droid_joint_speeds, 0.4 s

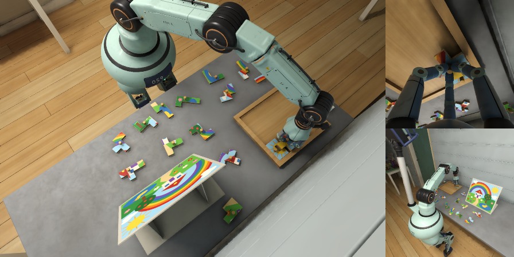R joints -17 60 50 -3 62 86, 620 204 53, -1 0 -100, 39 -92 0, 8, tips 0 -12 146, 11 6 146, -10 5 146. Torso joints 255. Base. Camera 681 -294 932, -34 25 -91, 63 78 -2

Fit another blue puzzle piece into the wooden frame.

[0.00, 0.01, 0.00, 0.00, -0.01, 0.00, 1.00, 0.000, 0.002, 0.000, 0.003, -0.001, 0.002, -0.003, -0.001, 0.002, 0.000, 0.000, 0.000, 0.000]
